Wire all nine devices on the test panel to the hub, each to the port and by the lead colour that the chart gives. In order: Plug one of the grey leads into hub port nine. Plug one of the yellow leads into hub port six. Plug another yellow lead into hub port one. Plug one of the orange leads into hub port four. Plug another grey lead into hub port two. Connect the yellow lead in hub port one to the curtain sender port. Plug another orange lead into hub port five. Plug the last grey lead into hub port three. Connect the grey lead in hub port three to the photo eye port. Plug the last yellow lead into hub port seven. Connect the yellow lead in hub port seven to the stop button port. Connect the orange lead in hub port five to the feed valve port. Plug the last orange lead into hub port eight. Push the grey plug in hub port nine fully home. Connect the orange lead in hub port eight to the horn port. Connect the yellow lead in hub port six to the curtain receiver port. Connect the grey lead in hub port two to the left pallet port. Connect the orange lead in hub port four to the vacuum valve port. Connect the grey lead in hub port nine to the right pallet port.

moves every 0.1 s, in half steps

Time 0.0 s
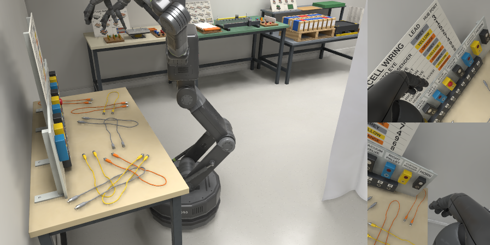C529 R401599704500600500400500499096t515488623i521606624m504606625r487607622l472604602e432570781 L408572611500600500600500501096t515512623i521394624m504394625r487393622l472396602e489564575

R500498503 L500498503
Lm500502500
Li498500500m500519499r500511501l500502501
Li496500500m500544485r500542494l502524507
Li495500500m501555462r502563467l506554496
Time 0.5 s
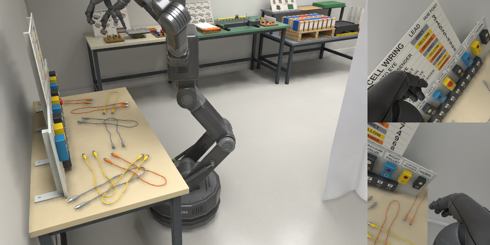C529 R401599704500600500400500499096t515488623i521606624m504606625r487607622l472604602e432570781 L408572611500600500600500501085t515512623i518395624m504429617r487424620l473412608e489564575

Lm502540457r503550448l507561468
R500500503 Li498500500m502517470l505538455
Lm501504488l501511465
Lm500501494l500500486
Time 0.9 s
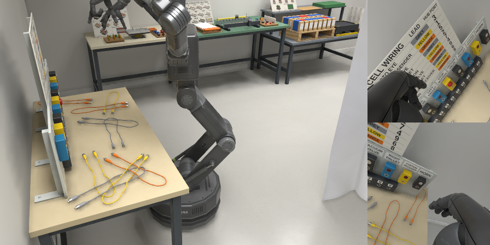C529 R401599704500600500400500499096t515488623i521606624m504606625r487607622l472604602e432570781 L408572611500600500600500501071t515512623i515395624m506457579r490461571l478462564e489564575

Lm500500495r500500498l501500496
L498500501r500499496l501499497
L495508496500498500500r500500498l501500498
L489520488502496499500r500500498l500499499
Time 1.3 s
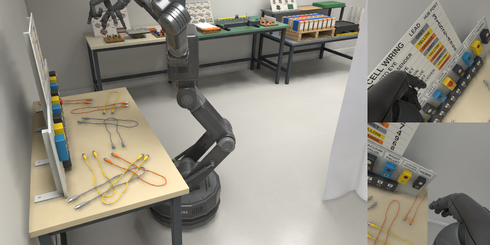C529 R401599704500600500400500499096t515488623i521606624m504606625r487607622l472604602e432570781 L407573610500600500600500502072t515512623i515394624m506456574r490460568l479462560e489565575

L482534479504494499500r500500498l500499499e490528475
L476550470507492500500e484544465
L471564464509490499500e483554460
L468580459512488499500e483566456
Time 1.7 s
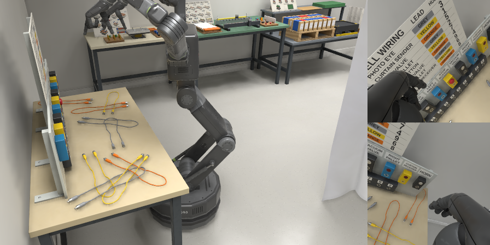C529 R401599704500600500400500499096t515488623i521606624m504606625r487607622l472604602e432570781 L402585603501600506600499508072t515512623i515394624m506456574r490460566l479461559e486573569

L467592458512488499500e486578453
L469606461513486501500e487590452
L472614466514484502500e491598457
L479622471516484501500e496608461
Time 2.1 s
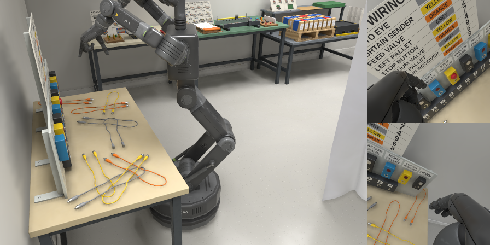C529 R401599704500600500400500499096t515488623i521606624m504606625r487607622l472604602e432570781 L396608595499599516598498518072t515512623i515394624m506456574r490460566l479461559e484590559

L484624477517484503500e501618467
L489626485518484504500e508624474
L496624495518484507500
L504614505518484507500
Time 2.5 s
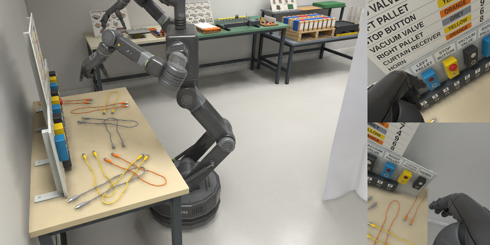C529 R401599704500600500400500499096t515488623i521606624m504606625r487607622l472604602e432570782 L394634593493596528596498529071t515512623i515394624m506456574r490460566l479461559e485616554

L508604511519482509500e528616504
L513596518520482507500
L517584520519484509500
L516570523517484510500
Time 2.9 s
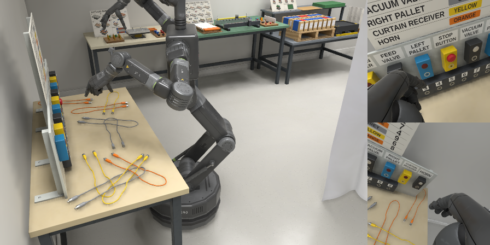C529 R401599704500600500400500499096t515488623i521606624m504606625r487607622l472604602e432570782 L397653596483590540591500540072t515512623i515394624m506456574r490460566l479461559e492639556

L518558521516486508500
L518546521515488507500
L517534520512488506500e534550522
L513526518509490506500
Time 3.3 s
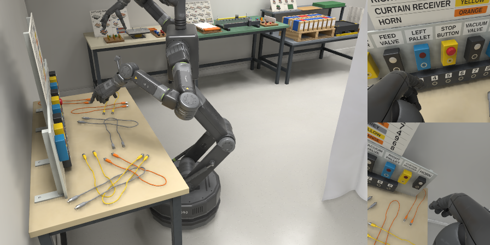C529 R401599704500600500400500499096t515488623i521606624m504606625r487607622l472604602e432570782 L400662600474585546587500549072t515512623i515394624m506456574r490460566l479461559e499653561

L509516513508492504500
L505508506
hold
L500500503
hold
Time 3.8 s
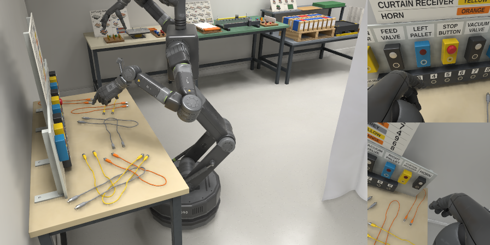C529 R401599704500600500400500499096t515488623i521606624m504606625r487607622l472604602e432570781 L401664602472583548586500551072t515512623i515394624m506456574r490460566l479461559e502657564

hold
hold
hold
hold
L498496504
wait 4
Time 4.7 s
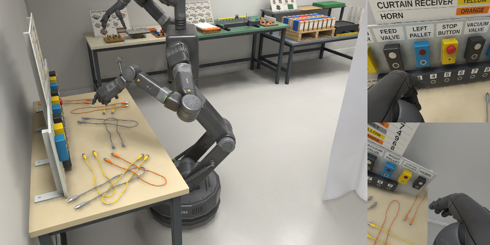C529 R401599704500600500400500499096t515488623i521606624m504606625r487607622l472604602e432570781 L401663602472583548586500551072t515512623i515394624m506456574r490460566l479461559e502657563

Ri498500500m500487500r500495501
Ri496500500m500461491r500472499l501485506
Ri495500500m501444468r501440477l505454502
Rm502455454r502442452l507437477
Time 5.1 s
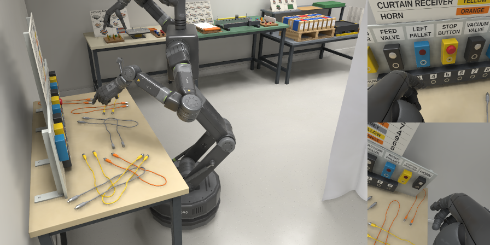C529 R401599704500600500400500499077t515488623i517605624m505555604r485557610l473570608e432570781 L401663602472583548586500551072t515512623i515394624m506456574r490460566l479461559e502657563

Ri498500500m502478461r505468448l506454454
Rm501495480r502494469l504483458
Rr500500490l501499481
Rm500500498r500500498l500502495
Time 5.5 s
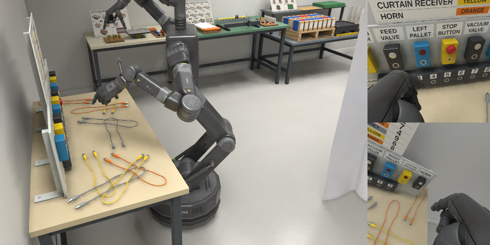C529 R401599704500600500400500499072t515488623i515605624m506544575r490540567l478538562e432570781 L401663602472583548586500551072t515512623i515394624m506456574r490460566l479461559e502657563

Rr500500498l500501497
R500502497496500498500l501500498
R502508489491500494500r500500499l501500499
R502516479484500492500
R504522468476500488500
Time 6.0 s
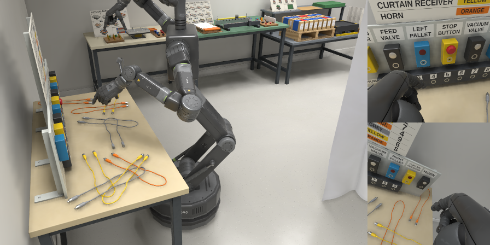C529 R402601701504600494400503499072t515488623i515606624m506544574r490540566l479539560e431572781 L401663602472583548586500551072t515512623i515394624m506456574r490460566l479461559e502657563

R508528457470500482500
R514530445462502475500
R518530437455504469500
R524528431447508462500e471546504
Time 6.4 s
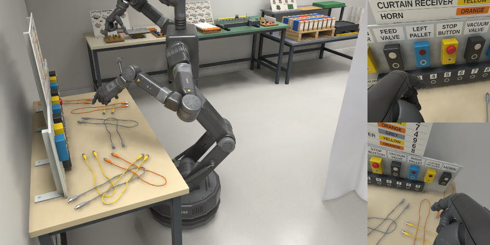C529 R405607689520593469402520497072t515488623i515606624m506544574r490540566l479539560e425579781 L401663602472583548586500551072t515512623i515394624m506456574r490460566l479461559e502657563

R530522426443510452500e471552504
R536514424439514443500
R537502426436518436500
R535488430433522425500
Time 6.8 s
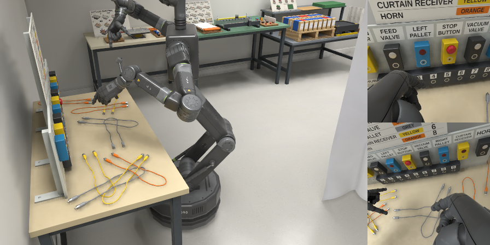C529 R413609671545559433416554491072t515488623i515606624m506544574r490540566l479539560e419591782 L401663602472583548586500551072t515512623i515394624m506456574r490460566l479461559e502657563

R530474436432524413500
R519460449434526402500
R505450462435526394500
R488444477438526384500
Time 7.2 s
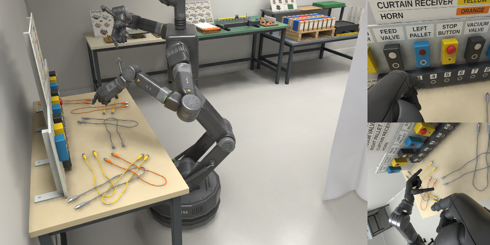C529 R418599659547489412463587469072t515488623i515606624m506544574r490540566l479539560e414609782 L401663602472583548586500551072t515512623i515394624m506456574r490460566l479461559e502657563

R470442490440522373500
R453446500441518362500e497608492
R436458504444512355500
R423474509446506348500
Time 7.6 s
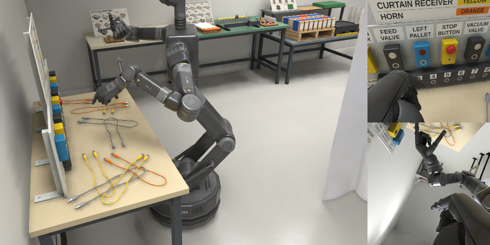C529 R407586657493434426538567436072t515488623i515606624m506544574r490540566l479539560e413629781 L401663602472583548586500551072t515512623i515394624m506456574r490460566l479461559e502657563

R411498510450500346500
R403526514450496343500
R402554515450496343500
R406582514451496345500e516578471
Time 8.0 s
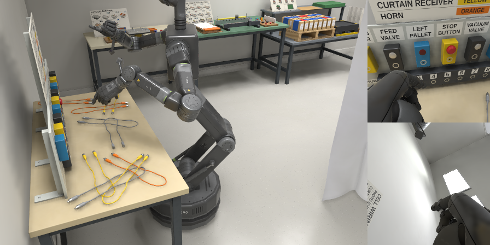C529 R386591660427460445566477429072t515488623i515606624m506544574r490540566l479539560e415645775 L401663602472583548586500551072t515512623i515394624m506456574r490460566l479461559e502657563

R417608511451498348500e519572471
R433626509452502357500e522570472
R448640511455508364500e527568473
R465650513459512369500e530564476
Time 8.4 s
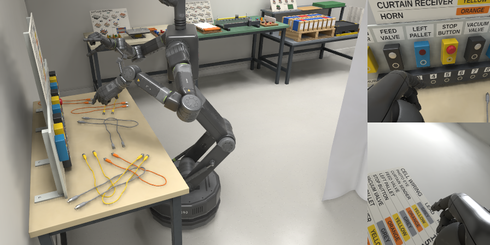C529 R370619662420529447503414448072t515488623i515606624m506544574r490540566l479539560e420660770 L401663602472583548586500551071t515512623i515394624m506456574r490460566l479461559e502657563

R479646518466518382500e530556480
R491646521470522391500e530550483
R502636526475526402500e531544488
R513626528481526413500e529540489
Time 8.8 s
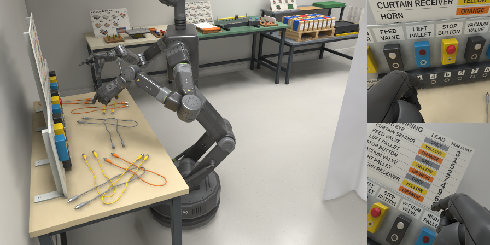C529 R369651665454569445432432472072t515488623i515606624m506544574r490540566l479539560e426671767 L401663602472583548586500551072t515512623i515394624m506456574r490460566l479461559e502657563

R520616527487526421500e527534490
R526604526491524430500e526530491
R528588524494524440500e522524494
R529574523496520451500e520522493
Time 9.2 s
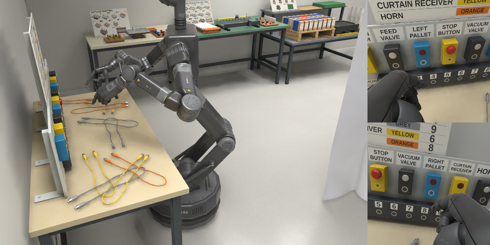C529 R375674670484581444404474491072t515488623i515606624m506544574r490540566l479539560e432677766 L401663602472583548586500551072t515512623i515394624m506456574r490460566l479461559e502657563

R526558518498516460500e515516494
R522544513499512468500e511512495
R517530510499510478500e508508497
R512518506501506487500
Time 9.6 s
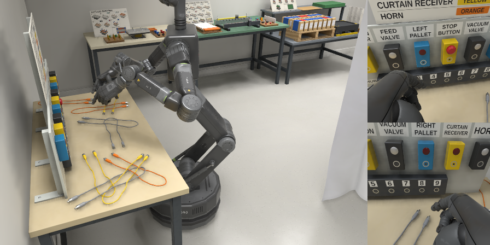C529 R380684673498583444400498501072t515488623i515606624m506544574r490540566l479539560e435680766 L401663602472583548586500551072t515512623i515394624m506456574r490460566l479461559e502657563

R505506504501502494500
hold
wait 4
R500498503
hold
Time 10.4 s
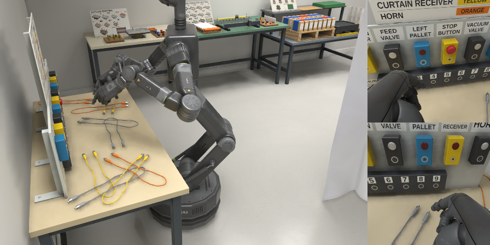C529 R381685674499583444400500502072t515488623i515606624m506544574r490540566l479539560e435681765 L401663602472583548586500551072t515512623i515394624m506456574r490460566l479461559e502657563

hold
R500498503 B500502503
B500511513
B499523529
B497536544
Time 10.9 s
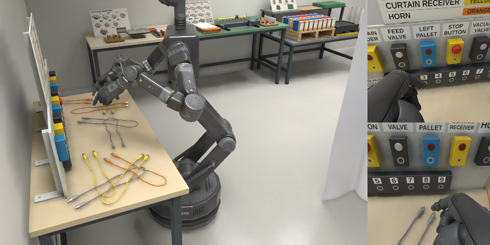C529 R382685667501583444400500498072t515488623i515606624m506544574r490540566l479539560e433680759 L404663596470583546584500554071t515512623i515394624m506456574r490460566l479461559e507657560

B496546557
B495553564
B495554567
B495552564
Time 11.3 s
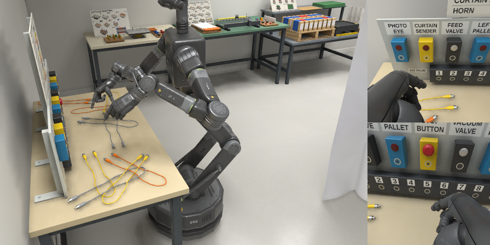C529 R391685626511583446402500480072t515488623i515606624m506544574r490540566l479539560e425680727 L425664559462583541573499568071t515512623i515394624m506456574r490460566l479461559e532657544

B496547559
B497539548
B498526533
B499513517
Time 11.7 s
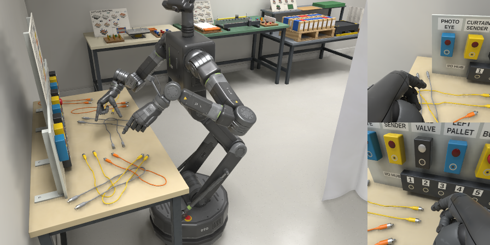C529 R404685595518583448406500467072t515488623i515606624m506544574r490540566l479539560e422680701 L447664535457583536563499578071t515512623i515394624m506456574r490460566l479461559e555657534

hold
hold
hold
hold
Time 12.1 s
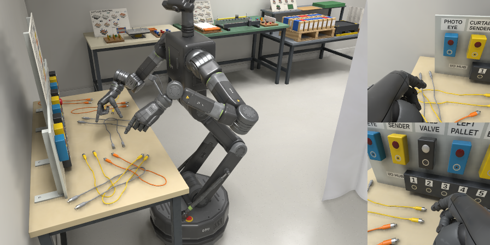C529 R404685595519583448406500466072t515488623i515606624m506544574r490540566l479539560e422681700 L448663535457583535562500578071t515512623i515394624m506456574r490460566l479461559e556657534

hold
hold
hold
hold
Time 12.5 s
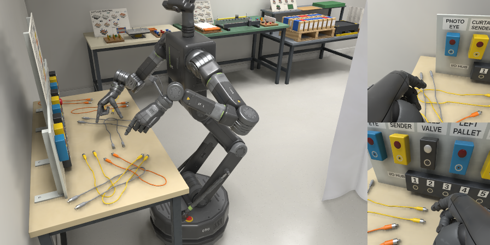C529 R404685594519583448406500466072t515488623i515606624m506544574r490540566l479539560e422680699 L448663534457583535562500578071t515512623i515394624m506456574r490460566l479461559e556657534

R496520505t500504501i500497501
R498544507t500509502i500491502
R497572510t500511501i500489501
R497588512t500512500i500488499
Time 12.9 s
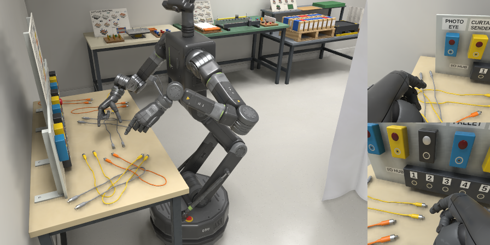C529 R404693595519583448406500466059t515496625i515597626m506544574r490540566l479539560e425683703 L448663534457583535562500578071t515512623i515394624m506456574r490460566l479461559e556657534

R496596508t500510496i500489493
R499592498t500510490i500487485e529520513
R501572492t501512483i501489484
R502550493t501509486i501490490
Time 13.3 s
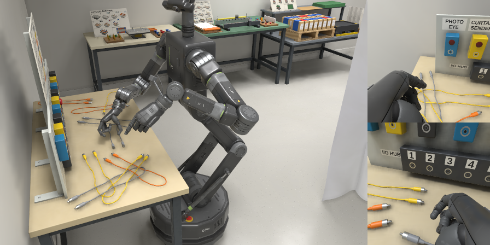C529 R404711595519583448406500466035t516511615i516579611m506544574r490540566l479539560e431687706 L448663534457583535562500578071t515512623i515394624m506456574r490460566l479461559e556657534

R502526496499500498500t500511491i501490496
Rt501510497
Rt501511499i501495500 L498498501
Rt500504500i500499500
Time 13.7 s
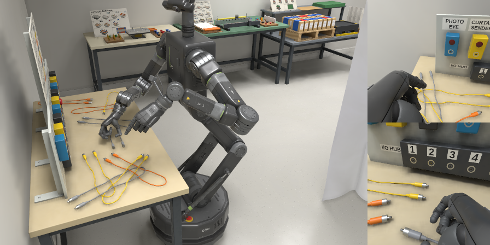C529 R404715594520583447406501466017t517524606i517569608m506544574r490540566l479539560e433688706 L448663534457583535562500578071t515512623i515394624m506456574r490460566l479461559e556657534

Rt500500499i501496498m500500499r500500499l500500499
Rt499495500i500497500m500499500r500500501
Rt500501500m500500501r500500501
Rt501503500m500500501
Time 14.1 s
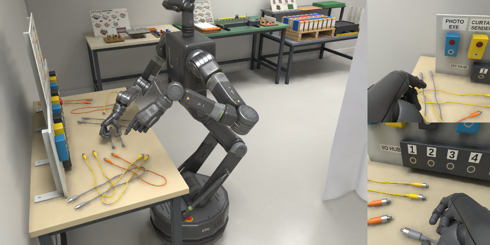C529 R404715594520583448406501466016t517524606i517566607m506543574r490540566l479539559e433688706 L448663534457583535562500578071t515512623i515394624m506456574r490460566l479461559e556657534

Rt501504500
R501504494t500504499i501494498m500500499r500500498
R503512483500502500500t500501500i500499500m500501500r500500499
R505520476i500501500l500500501
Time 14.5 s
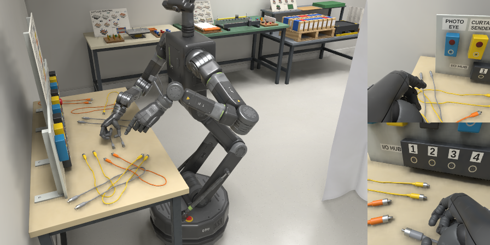C529 R404715594520583448406501466010t517528606i518563607m506543574r490540566l479539559e433689704 L448663534457583535562500578071t515512623i515394624m506456574r490460566l479461559e556657534

R505524476r500500501
R503526483501502502500
R500526490m500499500
R499522496
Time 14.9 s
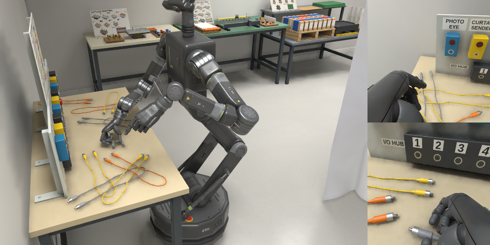C529 R405721589518583448406500467012t517528606i518566607m506544575r490540566l479539560e436690700 L448663534457583535562500578071t515512623i515394624m506456574r490460566l479461559e556657534

R499516498
R498510501
hold
hold
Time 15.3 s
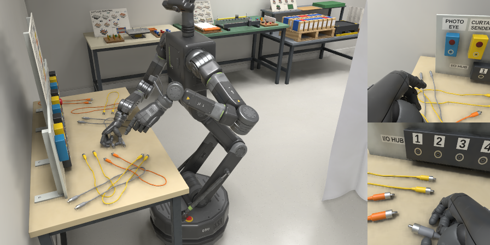C529 R405723589518583448406500467012t517528606i518566607m506543574r490540566l479539560e436691699 L448663534457583535562500578071t515512623i515394624m506456574r490460566l479461559e556657534

Rt500502500i500498500
Rt500505500i500495500
hold
Ri501495500
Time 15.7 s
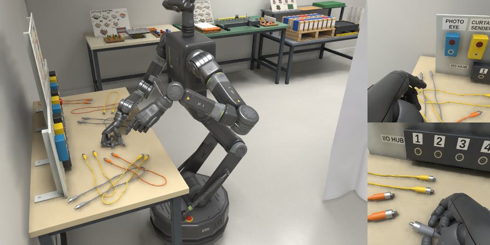C529 R405723589518583448406500467005t518532606i518562608m506543574r490540566l479539560e436691699 L448663534457583535562500578071t515512623i515394624m506456574r490460566l479461559e556657534

Rt500502500i501495500
Rt500497500i501495500
Rt500501499i500497499l500500499
Rt501509496i502491495m500500498r500500497l500500498
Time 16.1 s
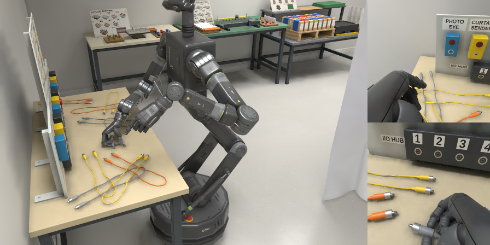C529 R405723589518583448406500467004t518531606i519558608m506543574r490540566l479539560e436691700 L448663534457583535562500578071t515512623i515394624m506456574r490460566l479461559e556657534

Rt502517492i503486491m500500497l501500497
Rt502518491i503485490m500500497r500500497
Ri503485491m500500497r500500497l501501497
Rt501513494i502488494m500500497r500500497
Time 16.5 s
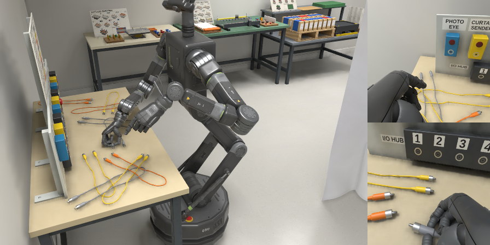C529 R405723589518583448406500467001t518534606i519557607m506543570r490540562l479540556e436691700 L448663534457583535562500578071t515512623i515394624m506456574r490460566l479461559e556657534

Rm500500497r500500497l500500498
Rt502515492i502486491m500500497r500500497l500500498
Rt502517490i498484490m500500497l500500498
R498498501m500500497r500501497l500501498
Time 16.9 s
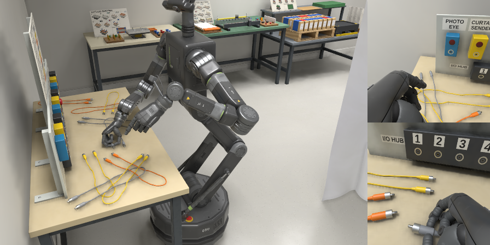C529 R405723589518583448406500467001t517534606i520557608m506543567r490540559l479540554e436691700 L448663534457583535562500578071t515512623i515394624m506456574r490460566l479461559e556657534

R500482503i502484490m500500497l500501498
R498458504497502500500m500501498e487492502
R487432517498506501500t502513494i501487493m500501498r499501499l500501498
R475424538500514500500t502508496i501491496m500501498r499501499
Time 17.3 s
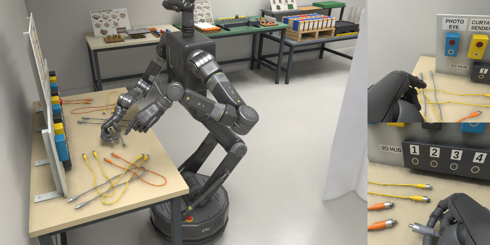C529 R404714591516583447405499470001t517534606i519557608m506544563r490541557l478541551e434690701 L448663534457583535562500578071t515512623i515394624m506456574r490460566l479461559e556657534

R458442565502526499500i501492496m500501498l500501499
R446464582503536500500t502510495i502490494m500501499r500502499e500498537
R439482589504546499500t501511494i502488493e508502534
R438488588504552499500t501513493i502487492e513506521
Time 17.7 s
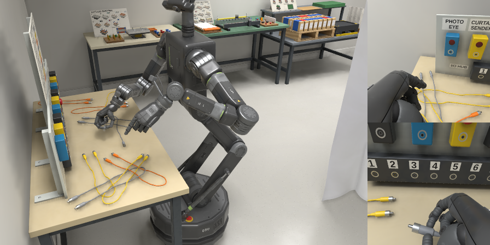C529 R394707605504584446400500493002t517534606i520557608m506545562r490543556l478542550e434689708 L448663534457583535562500578071t515512623i515394624m506456574r490460566l479461559e556657534

R438492585504554499500t502515492i502485491m500500501e514508512
R435496587506556501500t502516491i503484490e510508507
R436498589506556501500t502517490i504483489e507504502
R436500589504556499500e504502499
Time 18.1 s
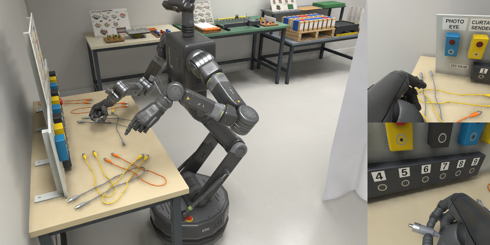C529 R378706625481586452407500536002t517534606i519557608m506545563r490543556l478542550e436690710 L448663534457583535562500578071t515512623i515394624m506456574r490460566l479461559e556657534

R436502589503558498500e501500494
R436504586503556498500e496500488
R435504584505556496500e490496483
R434506583505556496500e485492479
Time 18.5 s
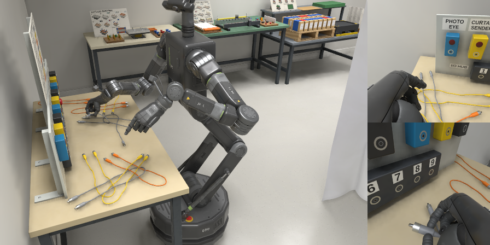C529 R366706641468587463425500566002t517534606i518557608m506545563r490543556l478542550e436690709 L448663534457583535562500578071t515512623i515394624m506456574r490460566l479461559e556657534

R433506581503556498500e481490477
R430508583503556498500t501515492i503485490e475486476
R427510583503550498500t502516491i504484489e470482480
R423510581503542498500t501515492i503485490e467476485
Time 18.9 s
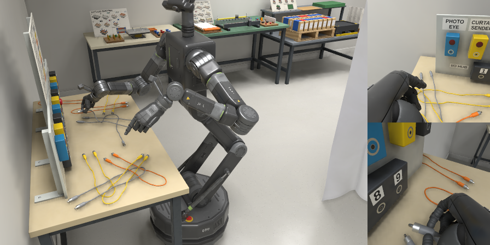C529 R349709661458589481459500591002t517534606i518557608m506545563r490543556l478542550e431687704 L448663534457583535562500578071t515512623i515394624m506456574r490460566l479461559e556657534

R420512571502530499500t501516491i503484489e463474490
R420512556502518499500t502517491i504483489
R432512535
R449508512500502500500
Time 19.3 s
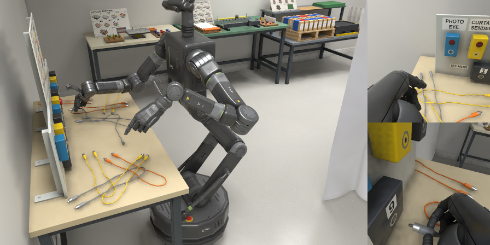C529 R334711671457589487470499595002t517534606i518557608m506545563r490543556l478542550e424682702 L448663534457583535562500578071t515512623i515394624m506456574r490460566l479461559e556657534

R472504503
hold
Rt501515492i503485490
Rt500510495i502489493m500500499
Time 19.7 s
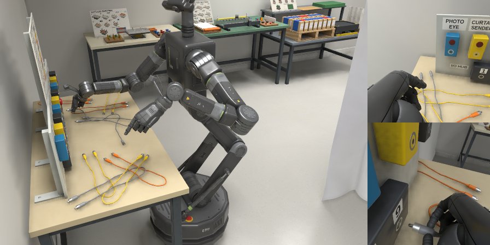C529 R331712670456589487470499595002t517534606i519557608m506545563r490543556l478542550e422680700 L448663534457583535562500578071t515512623i515394624m506456574r490460566l479461559e556657534

R500498500t500507497i502491495
R496498498500494500500
R491498494500490500500
R486498495500492500500
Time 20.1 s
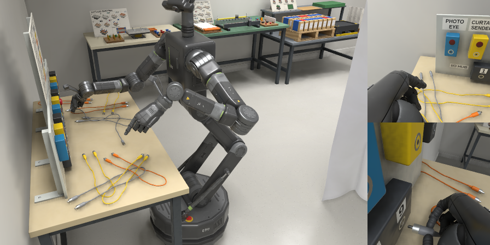C529 R330711669457589485466499594002t516534607i519557608m506545562r490543556l478542550e422680701 L448663534457583535562500578071t515512623i515394624m506456574r490460566l479461559e556657534

R486498495500494500500
R488498497
R490500497
R490500497498500501500
